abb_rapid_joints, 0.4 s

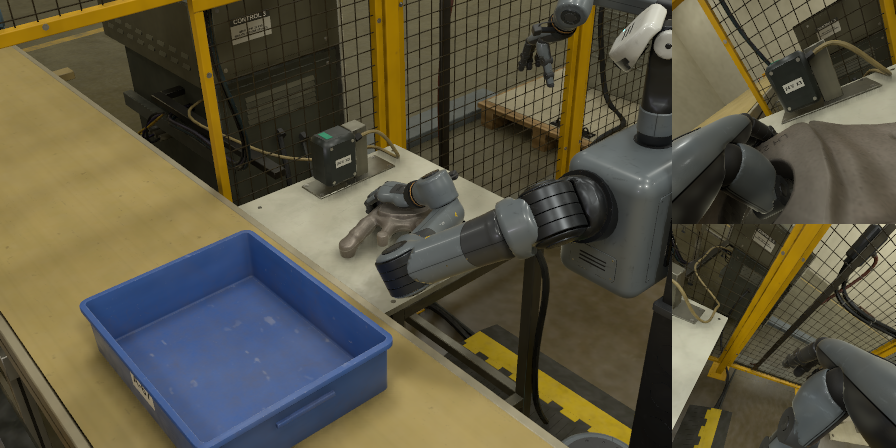R joints 91 95 -70 104 -98 78 -129, 560 -298 292, 0 0 -100, 94 -34 0, 96, tips 17 -13 122, 29 106 123, 6 107 125, -18 107 121. L joints 45 43 -67 99 1 -67 102, 661 92 15, 36 -11 -93, -90 -31 -32, 35, tips 26 -38 120, 28 -98 126, 6 -79 124, -16 -79 120. Torso joints 580. Camera -649 1176 1068, 69 -48 -53, -61 -79 -7
T_ROB_R: MoveAbsJ [91.1,94.6,-70.4,103.5,-97.8,77.8,-128.6], vmax, fine, tool0;
T_ROB_R: g_MoveTo 96.0;
T_ROB_R: Set_thumb [16.9,-12.6,122.0];
T_ROB_R: Set_index [29.1,106.0,123.5];
T_ROB_R: Set_middle [5.6,106.9,124.6];
T_ROB_R: Set_ring [-18.0,106.8,121.1];
T_ROB_L: MoveAbsJ [45.0,43.3,-67.3,99.2,0.6,-67.3,101.8], vmax, fine, tool0;
T_ROB_L: g_MoveTo 34.7;
T_ROB_L: Set_thumb [25.8,-37.7,119.6];
T_ROB_L: Set_index [28.3,-98.4,125.8];
T_ROB_L: Set_middle [5.6,-79.5,124.3];
T_ROB_L: Set_ring [-15.5,-79.4,120.4];
Set_torso [579.9];

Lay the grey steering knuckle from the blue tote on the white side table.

T_ROB_R: MoveAbsJ [91.1,94.8,-70.4,103.6,-97.7,77.8,-128.6], vmax, fine, tool0;
T_ROB_L: MoveAbsJ [45.0,43.6,-66.9,100.2,1.9,-68.3,101.2], vmax, fine, tool0;
T_ROB_L: g_MoveTo 39.3;
T_ROB_L: Set_thumb [25.6,-31.3,120.6];
T_ROB_L: Set_index [28.4,-100.5,125.1];
T_ROB_L: Set_middle [5.6,-84.6,124.4];
T_ROB_L: Set_ring [-16.1,-84.5,120.4];
